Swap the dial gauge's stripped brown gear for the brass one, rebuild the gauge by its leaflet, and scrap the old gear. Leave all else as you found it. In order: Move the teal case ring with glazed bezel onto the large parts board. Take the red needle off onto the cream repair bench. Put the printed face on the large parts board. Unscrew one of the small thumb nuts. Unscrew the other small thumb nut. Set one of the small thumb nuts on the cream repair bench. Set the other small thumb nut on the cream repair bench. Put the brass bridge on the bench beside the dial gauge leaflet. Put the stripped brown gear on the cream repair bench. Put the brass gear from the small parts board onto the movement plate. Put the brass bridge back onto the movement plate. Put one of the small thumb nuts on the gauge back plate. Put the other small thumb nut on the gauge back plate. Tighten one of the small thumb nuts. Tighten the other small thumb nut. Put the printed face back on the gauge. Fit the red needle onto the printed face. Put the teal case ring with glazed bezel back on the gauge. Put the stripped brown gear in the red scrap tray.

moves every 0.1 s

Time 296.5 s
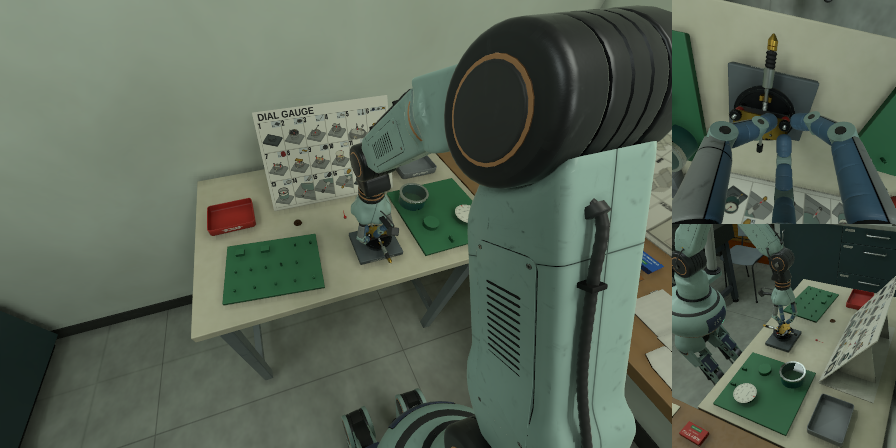C551 R519644360507600505400508494018t500483647i515508647m485508646e532524294 E483550

R500501500496444497500
R500501500496447497500t500506500i495498500m504498500
R500501500498467498500t500506500i495497500m504498501
R500501500499489500500t500502499i499499499m500501500
R500501499t500504497i495496496m505499497
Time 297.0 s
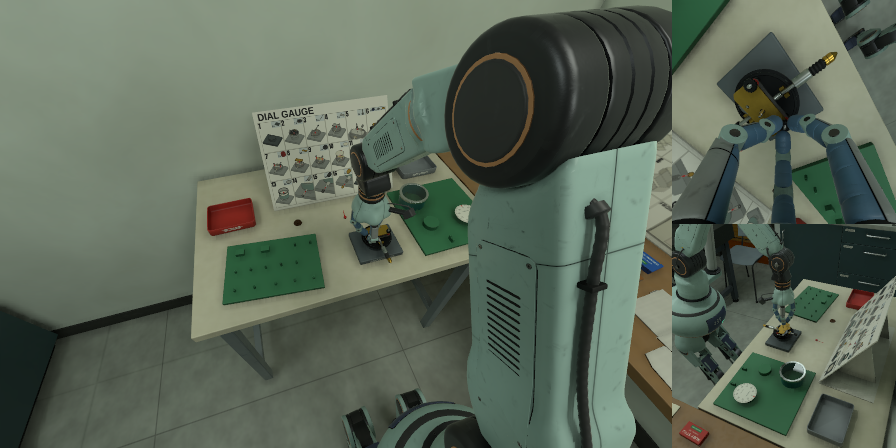C551 R519644360507600505423509437008t500489647i511507647m488505647e532524294 E483550

R500501499500500500500t500505496i493495495m506498496
R500501500i495496497
R500501500500504500500t500504498
R500501500501523501500m505499498
R500501500503544502500
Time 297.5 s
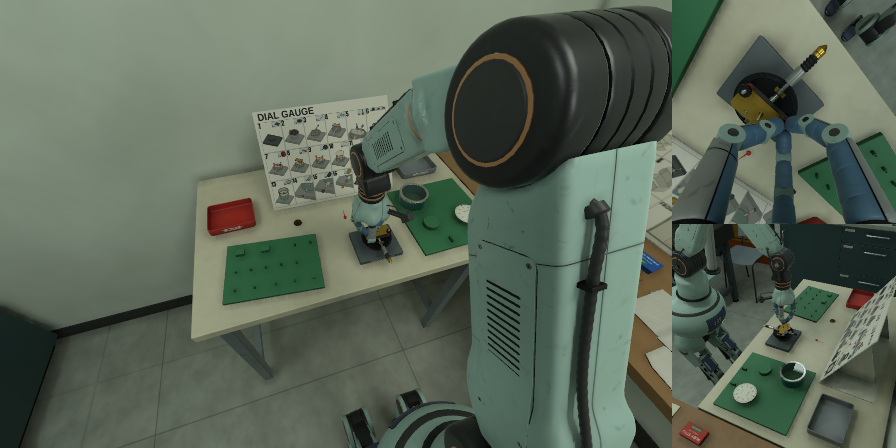C551 R519644360507600505410509457004t500491645i510505645m491505645e532524294 E483550

R500501500504554503500
R500501500504556503500
R500501500504557503500
R500501500504557503500
R500502500504556503500
